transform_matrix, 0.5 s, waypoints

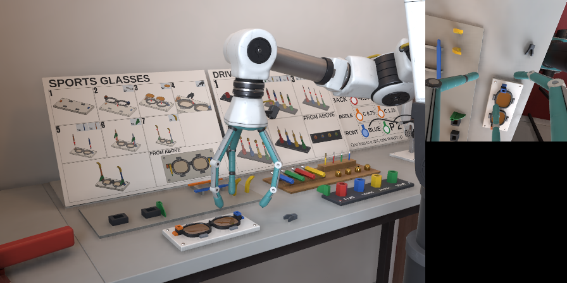R 387 81 45, 1 8 -100, -94 35 2, 85, tips 0 -48 200, 42 24 200, -43 25 200. Camera -278 584 369, 81 -54 -24, -55 -83 0
matrix: -0.354 -0.935 0.009 0.387 -0.932 0.353 0.082 0.081 -0.080 0.021 -0.997 0.045; gripper: 0.085; thumb: 0.000 -0.048 0.200; index: 0.042 0.024 0.200; middle: -0.043 0.025 0.200

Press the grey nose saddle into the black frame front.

matrix: 0.312 -0.950 0.000 0.332 -0.950 -0.312 0.008 0.000 -0.008 -0.002 -1.000 0.038; gripper: 0.041; thumb: 0.000 -0.025 0.200; index: 0.022 0.013 0.200; middle: -0.023 0.013 0.200
